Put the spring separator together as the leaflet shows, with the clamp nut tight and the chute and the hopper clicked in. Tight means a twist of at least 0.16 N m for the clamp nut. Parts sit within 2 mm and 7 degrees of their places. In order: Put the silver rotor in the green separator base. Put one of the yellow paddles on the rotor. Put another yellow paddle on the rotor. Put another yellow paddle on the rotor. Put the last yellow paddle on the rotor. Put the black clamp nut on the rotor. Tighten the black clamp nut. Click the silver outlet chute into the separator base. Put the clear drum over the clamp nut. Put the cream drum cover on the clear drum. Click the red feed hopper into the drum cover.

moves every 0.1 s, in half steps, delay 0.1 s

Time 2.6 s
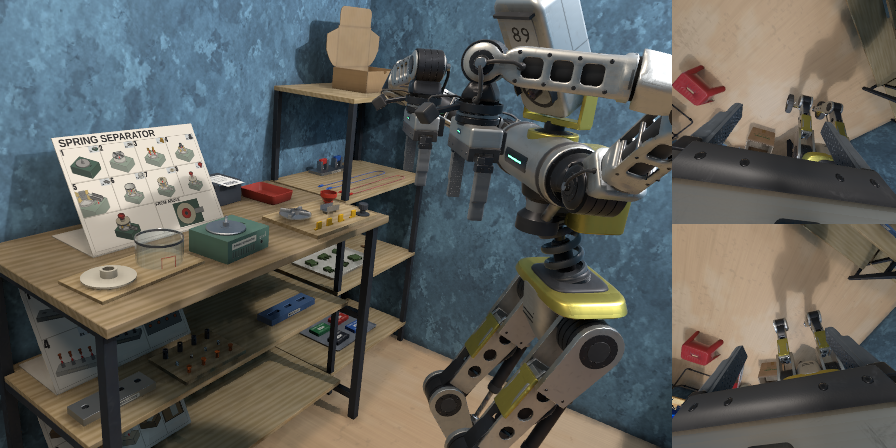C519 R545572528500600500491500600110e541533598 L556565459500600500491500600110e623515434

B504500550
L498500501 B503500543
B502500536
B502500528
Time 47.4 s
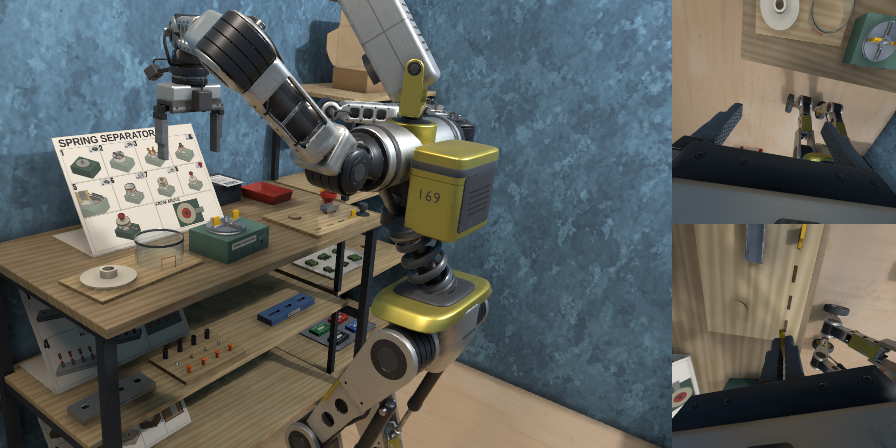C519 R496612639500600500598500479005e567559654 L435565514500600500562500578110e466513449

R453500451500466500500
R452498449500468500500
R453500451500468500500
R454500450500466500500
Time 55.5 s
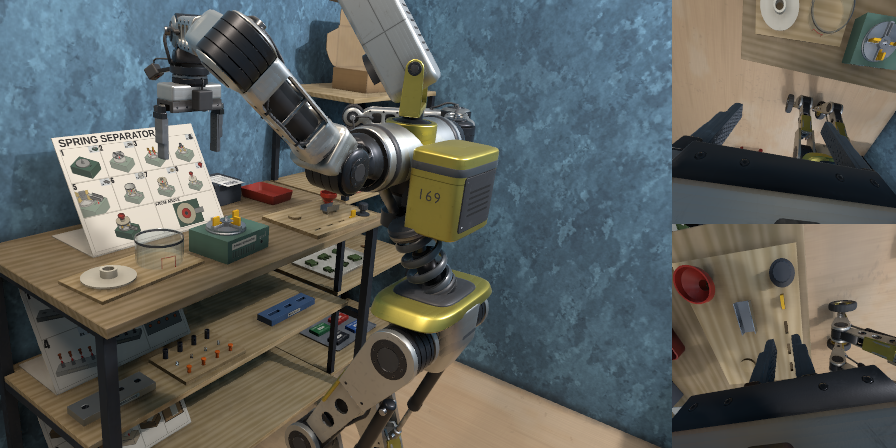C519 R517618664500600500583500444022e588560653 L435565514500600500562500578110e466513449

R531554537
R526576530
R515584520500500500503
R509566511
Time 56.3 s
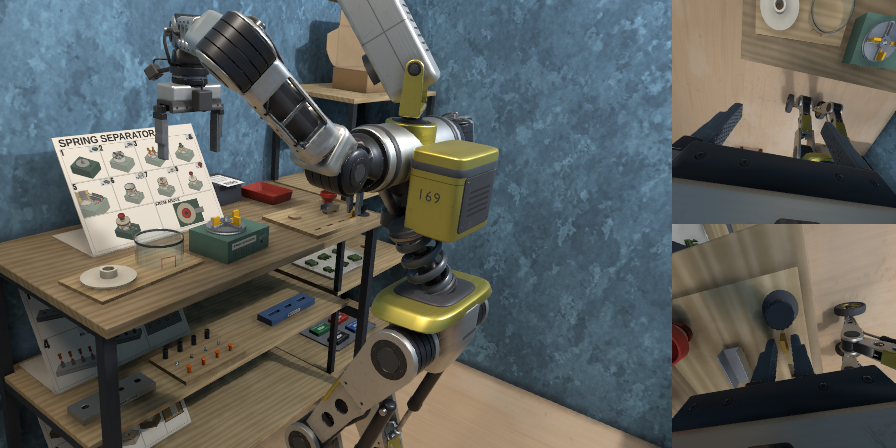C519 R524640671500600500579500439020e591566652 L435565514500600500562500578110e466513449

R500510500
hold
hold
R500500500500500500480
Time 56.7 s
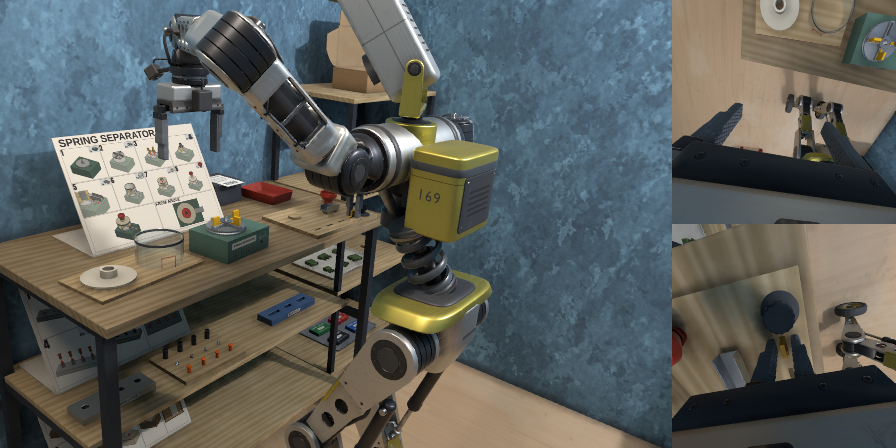C519 R524642671500600500579500439020e591567652 L435565514500600500562500578110e466513449

hold
hold
hold
hold
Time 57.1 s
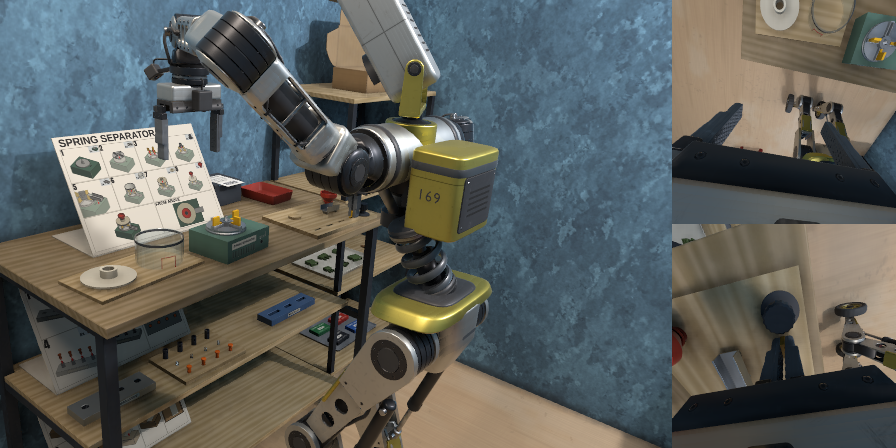C519 R524642671500600500579500439005e591567652 L435565514500600500562500578110e466513449

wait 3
R498494501
R498486501
R500476500
R501466502
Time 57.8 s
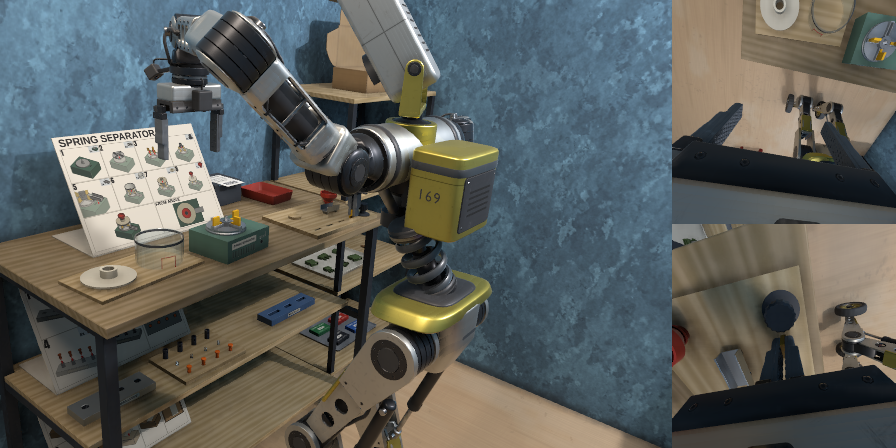C519 R524641671500600500579500439005e591567652 L435565514500600500562500578110e466513449

R502450499
R501438497
R500422500
R497412497
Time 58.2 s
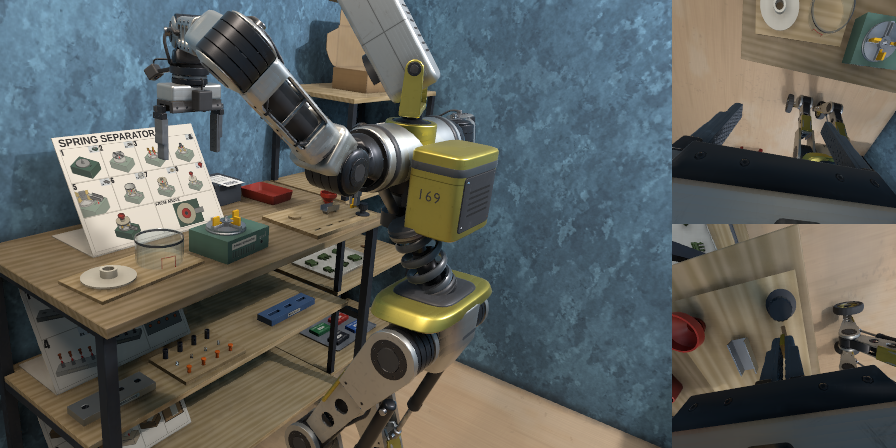C519 R524630671500600500579500439005e593564652 L435565514500600500562500578110e466513449

R483420486498498501500
R468438472500494500500e476480506 Le500502500
R463466470499482498500
R461490471499470498500
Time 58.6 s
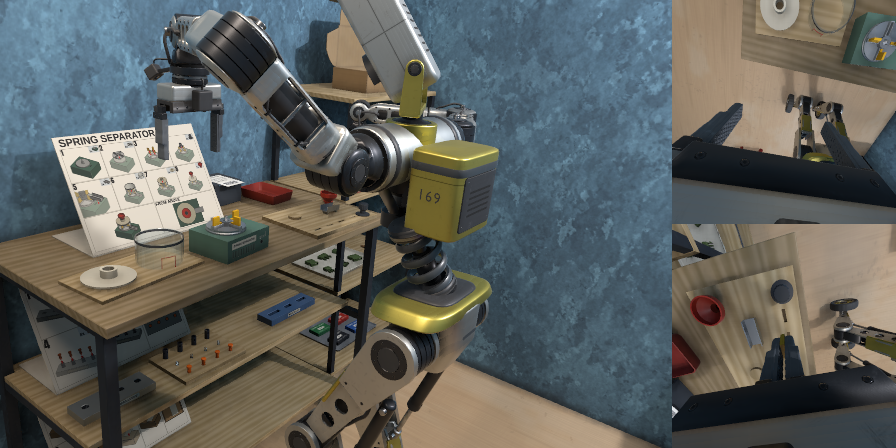C519 R520614668500600500580500440005e591560652 L435565514500600500562500578110e466513449

R451500462500466500500
R439500450501466502500
R434498448500466500500
R435498450500466500500
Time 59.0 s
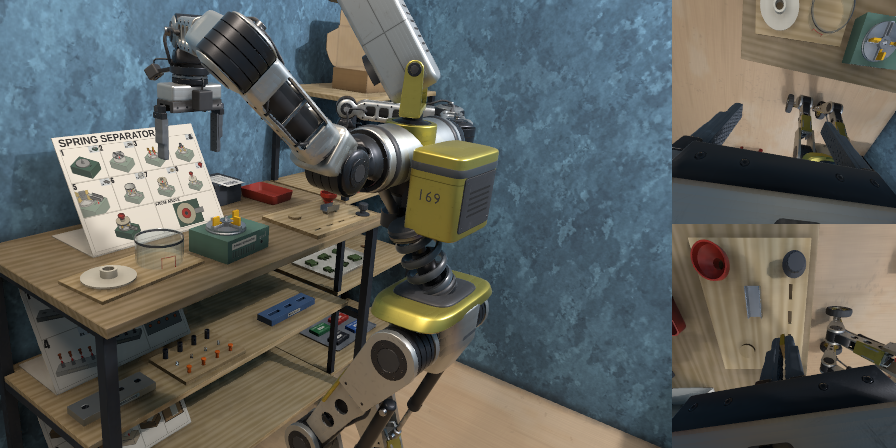C519 R510612660500600500592500461005e582559654 L435565514500600500562500578110e466513449

R435500450498466501500e435492500
R436500447498466501500
R436498447500468500500
R436498447501468502500
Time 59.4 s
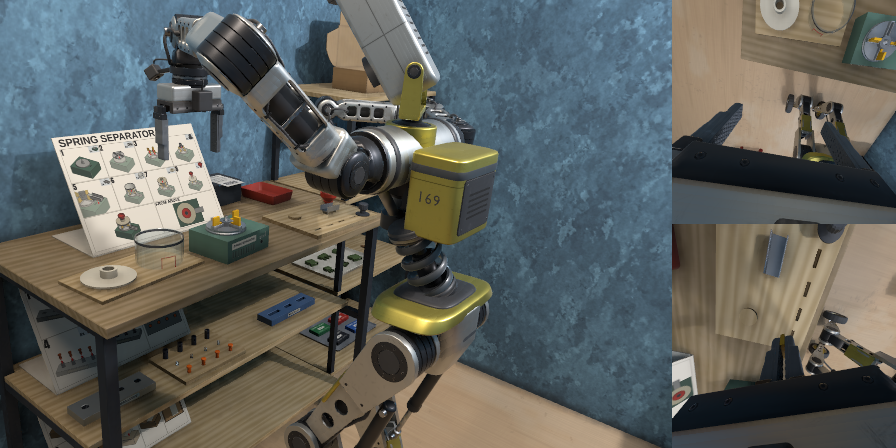C519 R494612647500600500599499489005e563558654 L435565514500600500562500578110e466514449

R438500448501466502500
R439500450500466500500
R437500451500466500500
R437500451500466500500
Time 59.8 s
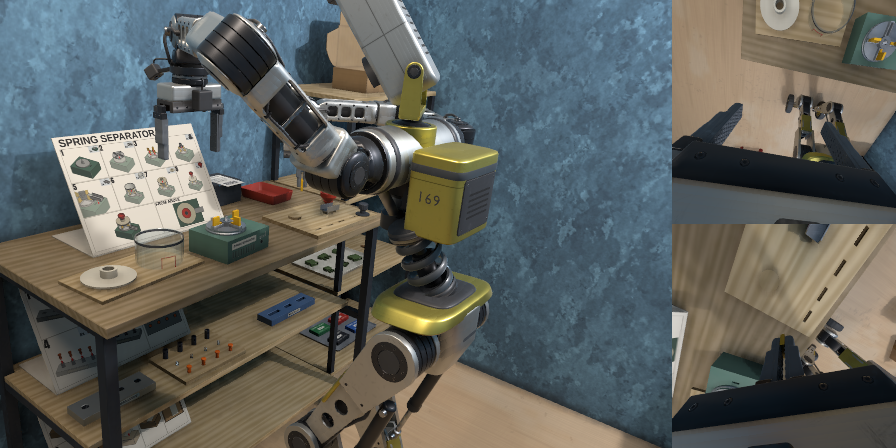C519 R482612637500600500599500511005e552558652 L435565514500600500562500578110e466514449

R436500447500466500500
R435500445499466503500
R435498445499466503500
R436498447500466500500
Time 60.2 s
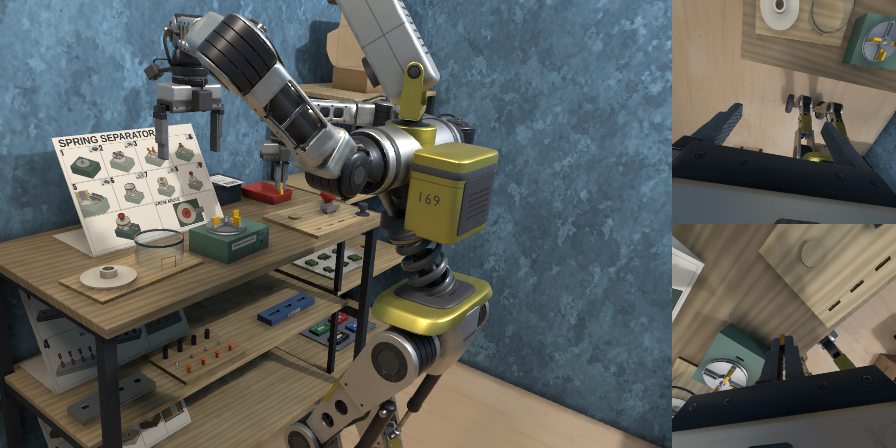C519 R468612626500600500593500537005e537559645 L435565514500600500562500578110e466514449

R435498445500468500500
R435498445501468502500
R436498447501466502500
R437498449501466502500
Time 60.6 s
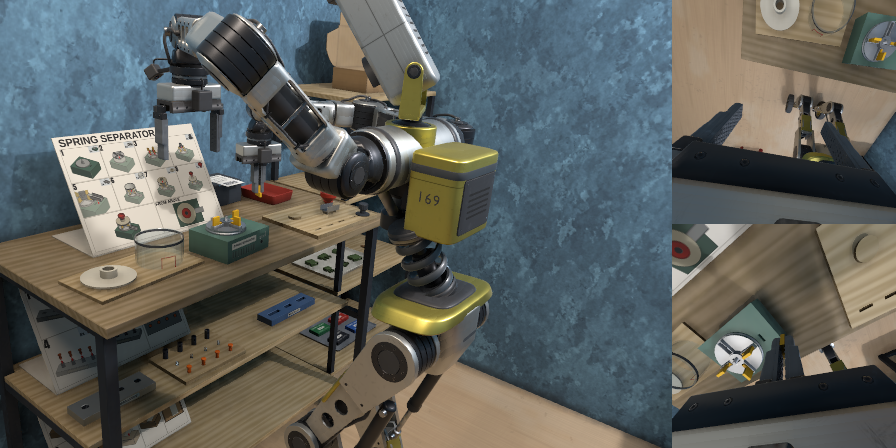C519 R452611612500600500579500561005e519558632 L435565514500600500562500578110e466514449

R433498450500466500500
R434496452500466500500
R446498460501470502500
R461502471501474502500
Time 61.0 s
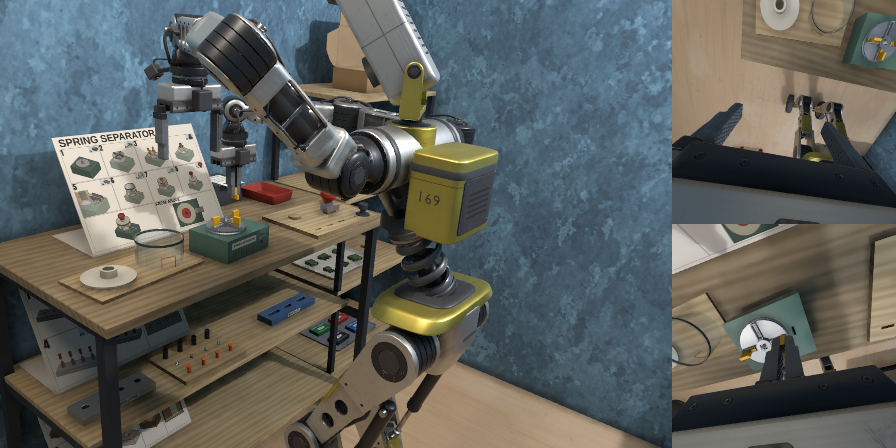C519 R439611603501600500563499578005e509558619 L435565514500600500562500578110e466514449

R471514478501484502500
R479526481
R487534484
R492536491
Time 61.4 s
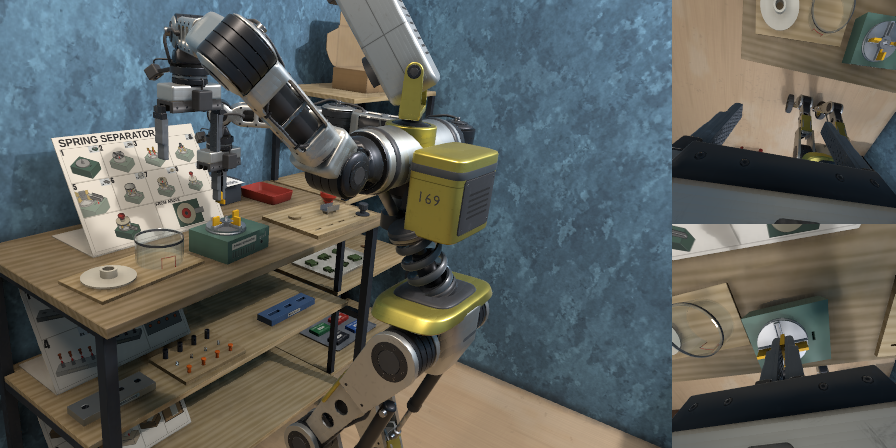C519 R432614597500600500553500585005e503561607 L435565514500600500562500578110e466514449

R495530493
R498520496
hold
hold
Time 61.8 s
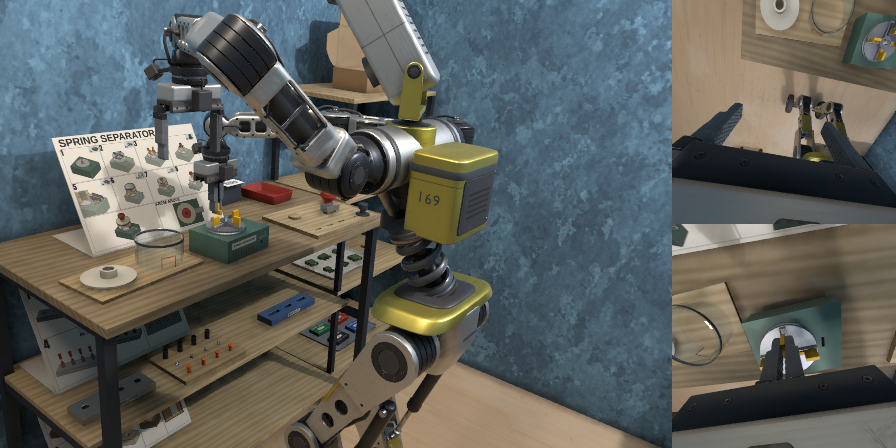C519 R431620596500600500553500585005e503563606 L435565514500600500562500578110e466514449

hold
R501502502
R501504502
R502508499
R502510499
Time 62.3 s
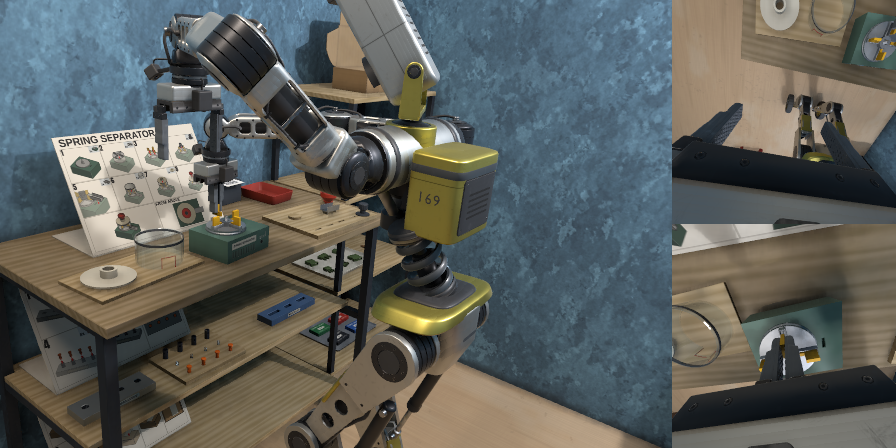C519 R431621596500600500553500585005e503564606 L435565514500600500562500578110e466514449

R500512500
R500512500
R500512500
R500512500
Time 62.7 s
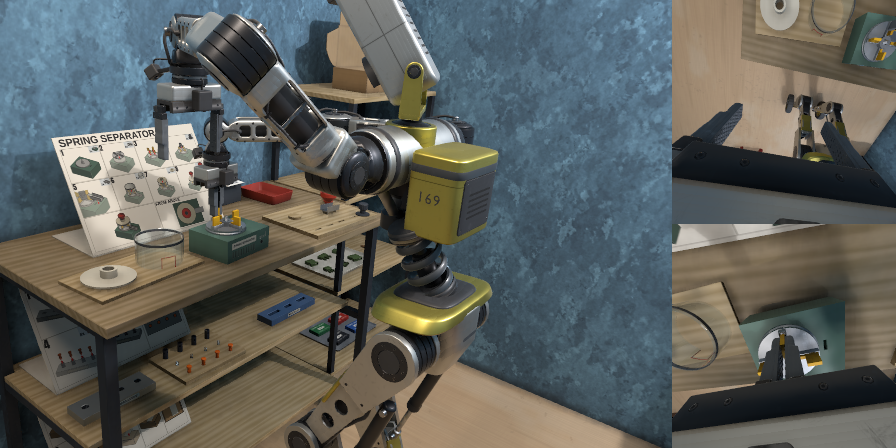C519 R431623596500600500553500585005e503565606 L435565514500600500562500578110e466514449

R501512497
R501506497
hold
hold
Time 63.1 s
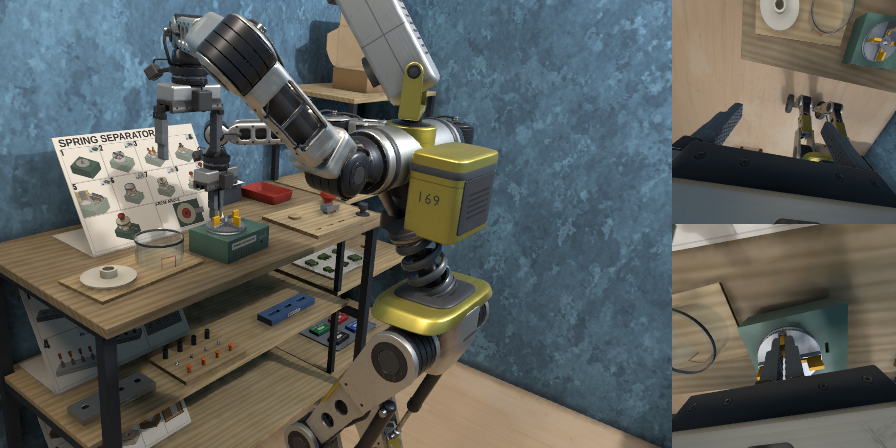C519 R431625596500600501553500585005e503565606 L435565514500600500562500578110e466514449

R502500499499500498517
hold
R500500500
hold
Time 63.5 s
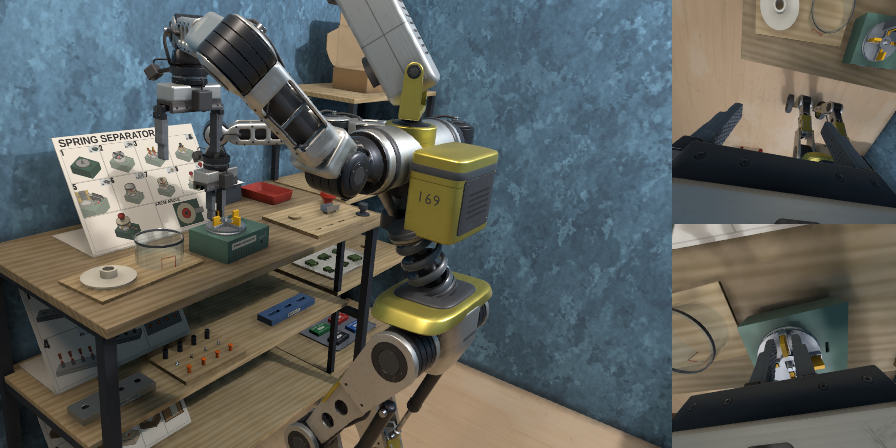C519 R431625596500600500553500585022e503565605 L435565514500600500562500578110e466514449

hold
hold
R500492500
R500480500500500500504
R500462500
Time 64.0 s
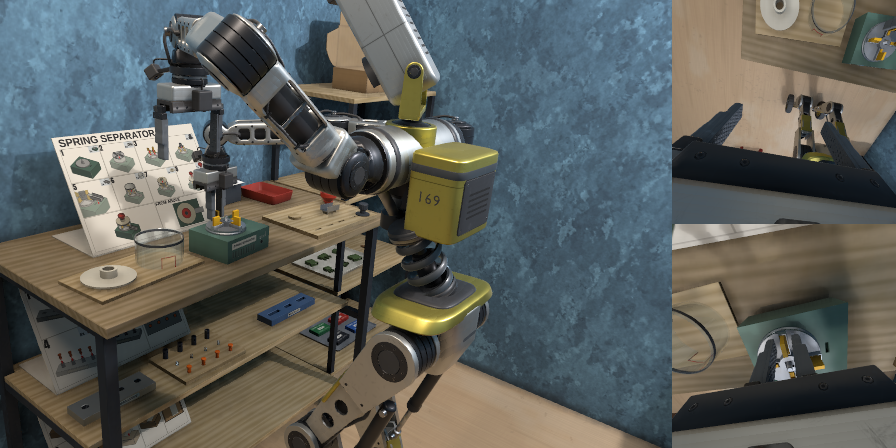C519 R431624596501600500553500585022e503565605 L435565514500600500562500578110e466514449

R503446501500500500505
R518440512
R536446528
R556470548500502500500
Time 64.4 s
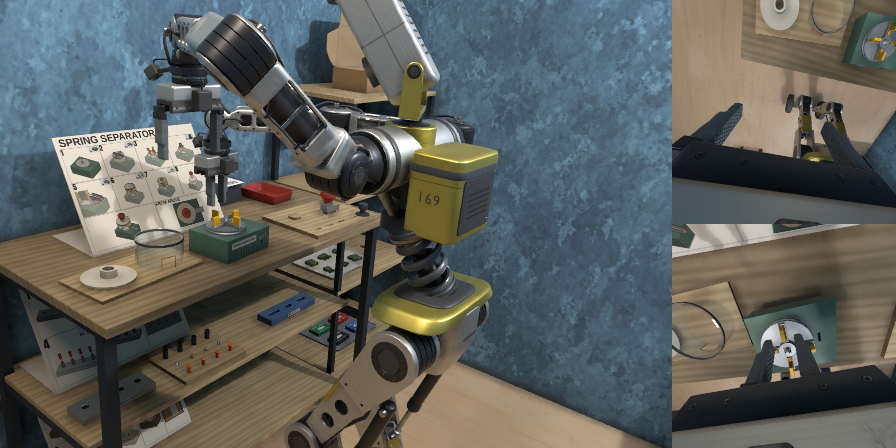C519 R433614596500600500553500585029e504560608 L435565514500600500562500578110e466514449

R569496559500502500505
R575506563498502501500
R577506563
R576506561499502498500
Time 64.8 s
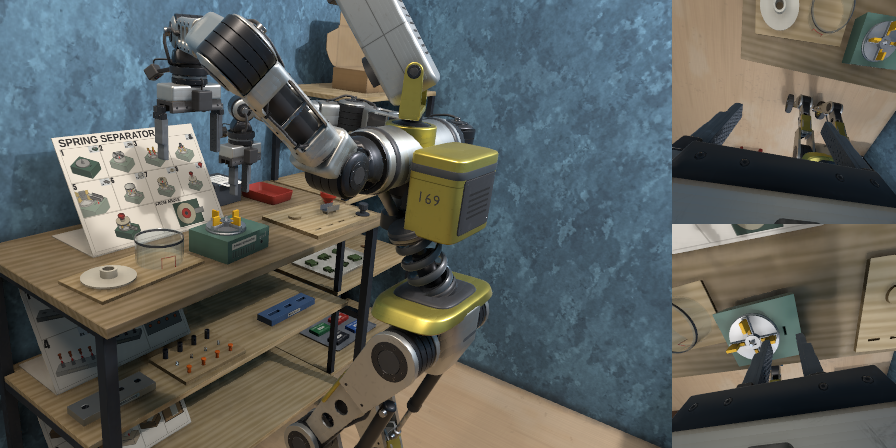C519 R447610608499600500554500584034e516558628 L435565514500600500562500578110e466514449

R575506559499502498505
R575506559499502498500
R574504562
R573504562499502498500
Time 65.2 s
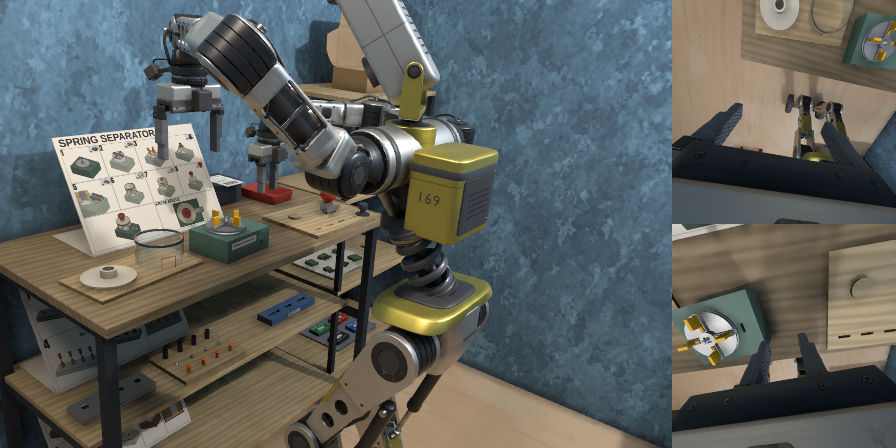C519 R463611621499600500555500583039e532559643 L435565514500600500562500578110e466514449

R573506564499502498504
R573508564e579498531
R575506563502502499503
R576504561
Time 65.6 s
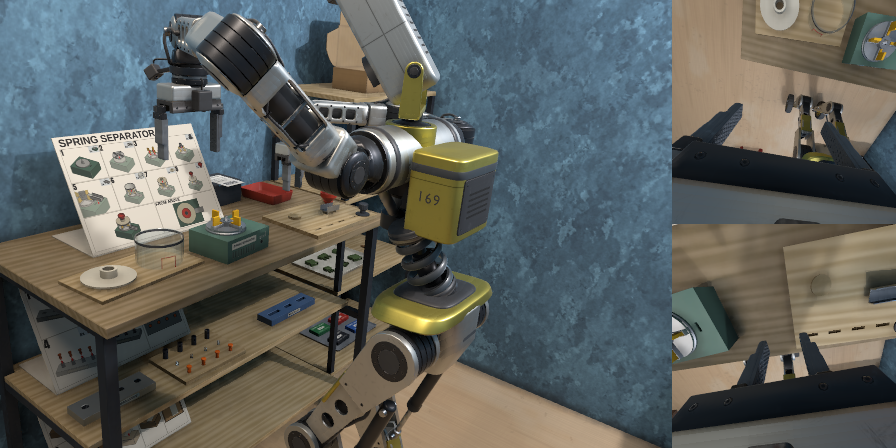C519 R481612637500600500556500583046e554559652 L435565514500600500562500578110e466513449

R575506559499502498500
R575502559
R576502561500502500504
R575502563500502500500
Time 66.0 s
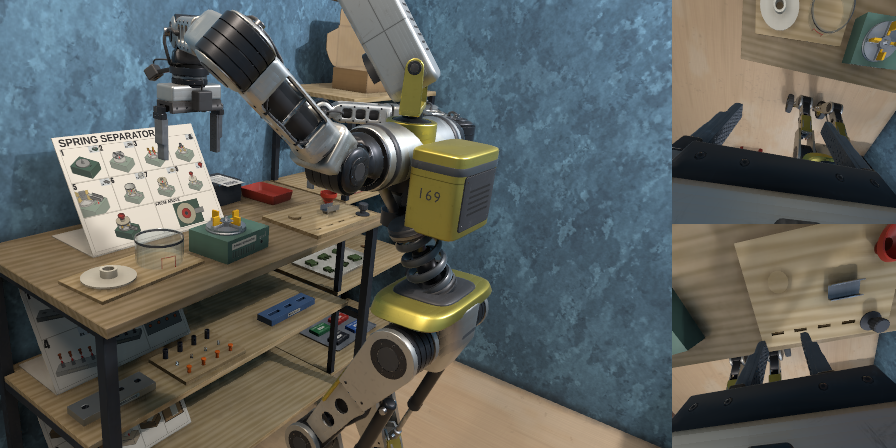C519 R498613650500600500557500582050e572560655 L435565514500600500562500578110e466513449

R574502566499502498503
R574504566
R575506563
R570508557500502500500
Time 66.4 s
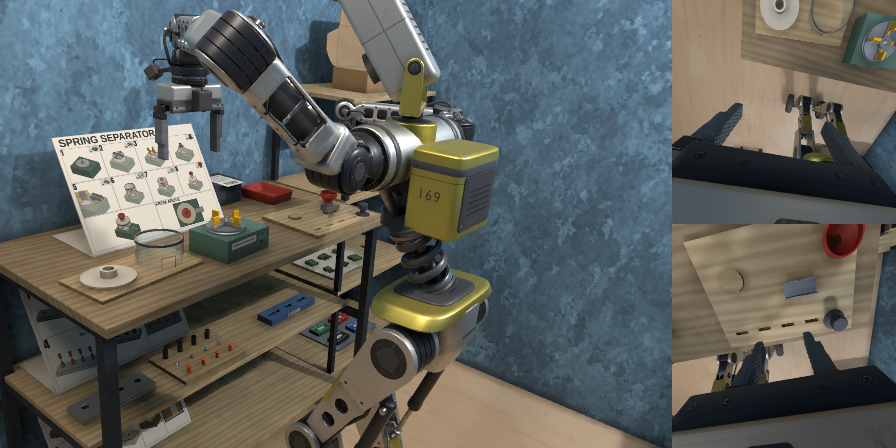C519 R512614662500600500558500581053e584560654 L435565514500600500562500578110e466513449

R563510551
R549520542
R537530536502500499505
R530538529
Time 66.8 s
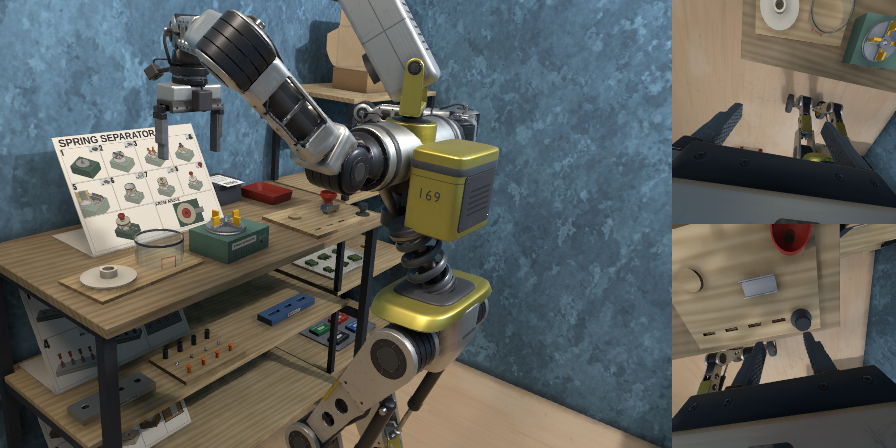C519 R527618674500600499559501581053e596561651 L435565514500600500562500578110e466513449

R523540523500500500497
R515532515
R509518511
R504508505
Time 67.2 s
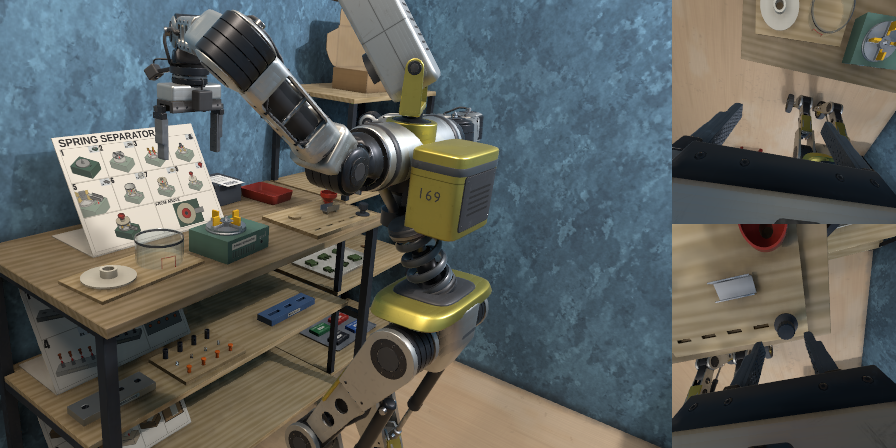C519 R531624679500600499559500581055e597563650 L435565514500600500562500578110e466513449

hold
hold
R500500500
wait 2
R500504500500506500503
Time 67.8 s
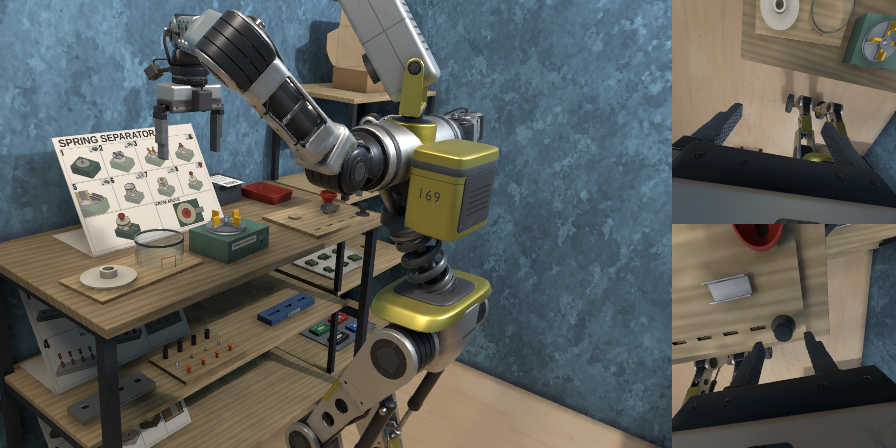C519 R532626679500600500559500581055e597563650 L435565514500600500562500578110e466513449

R499510498500510500494
R499520498500518500500
R500528500500524500492
R500532500500524500500
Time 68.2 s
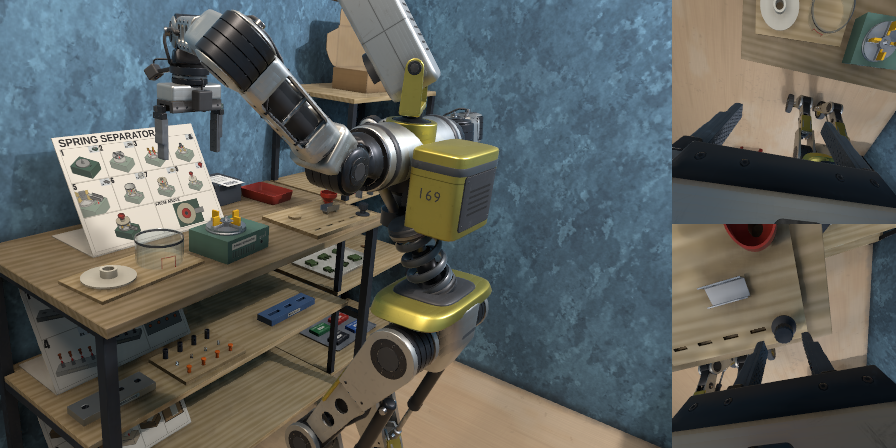C519 R532629679500600500567500574045e597564650 L435565514500600500562500578110e466513449

R499530498502520499500
R501528497502512499500
R501526497
R502518499
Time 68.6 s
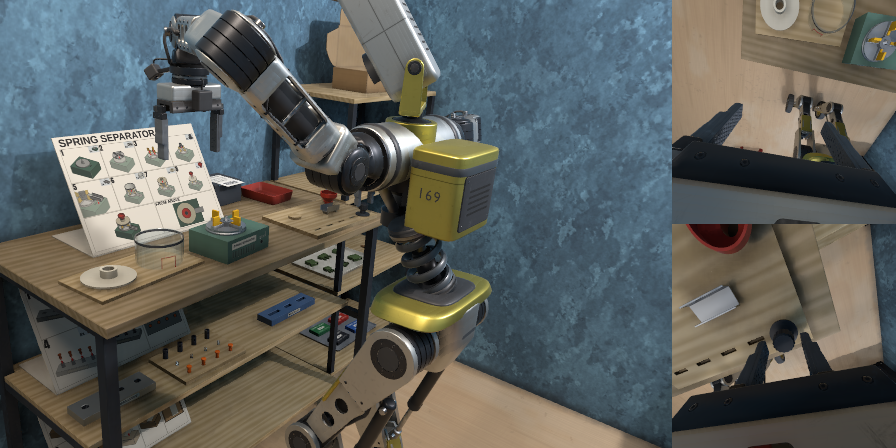C519 R532635679501600500576499565046e596565651 L435565514500600500562500578110e466513449

R500512500500500500503
hold
R500502500500500500497
R500500500500500500460
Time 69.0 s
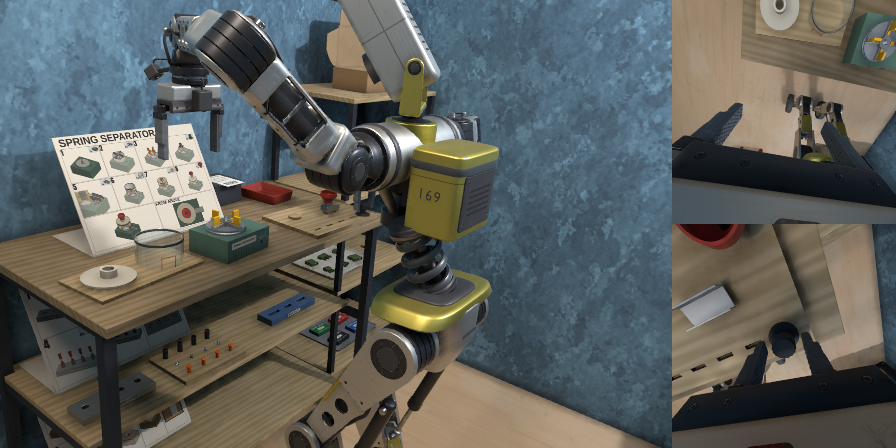C519 R532637679501600500576499565049e596566651 L435565514500600500562500578110e466513449

R500500500500500500460
R500500500500500500490
R500500500500500500490
R500500500500500500490
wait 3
R500486500
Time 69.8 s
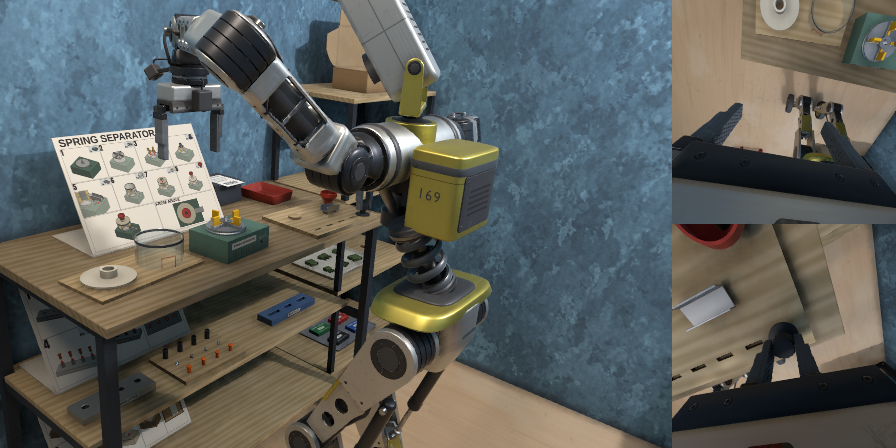C519 R532638679501600500576499565028e596566651 L435565514500600500562500578110e466513449

R497468499
R497440499
R499420498
R496408495
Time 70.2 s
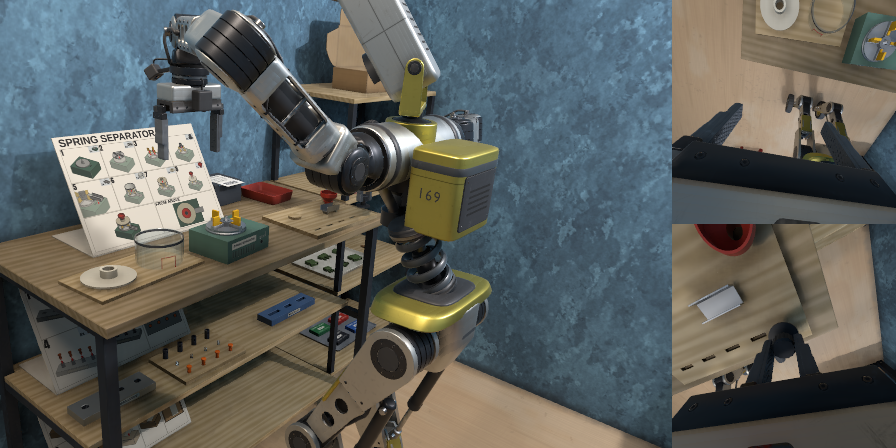C519 R531628679500600500576499565028e597564650 L435565514500600500562500578110e466513449

R490408491
R474426476500496500500e485478506 Le500502500
R459450461498490501500
R448474450500484500500
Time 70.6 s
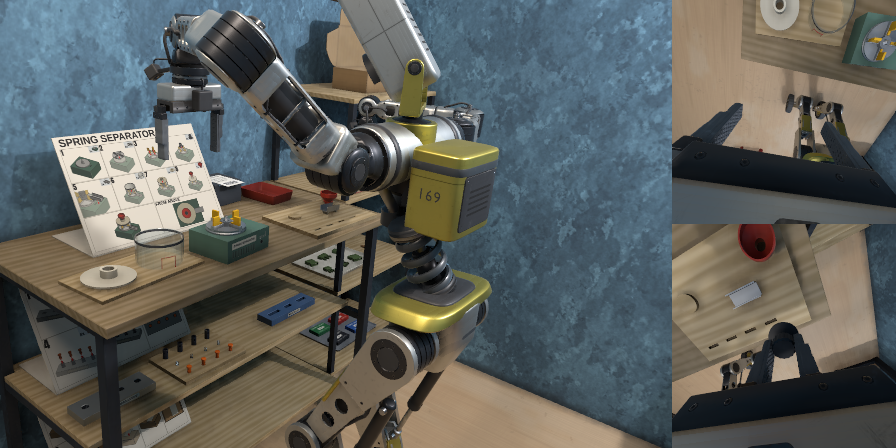C519 R528611675500600500574500567028e596560651 L435565514500600500562500578110e466513449

R444490446500478500500
R439498439500476500500
R432500433498476501500
R429500432498478501500e436494508
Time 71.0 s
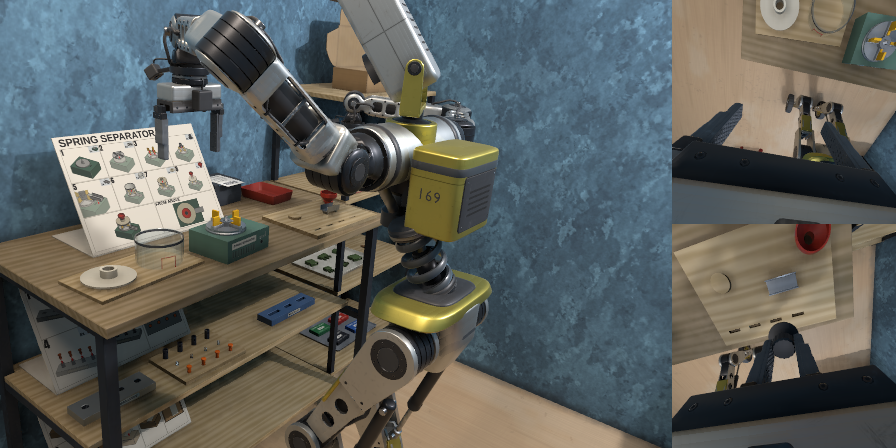C519 R515608662500600500563500578028e588559653 L435565514500600500562500578110e466513449

R429500432500480500500
R430498434500480500500
R431496436500478500500
R431496436500478500500
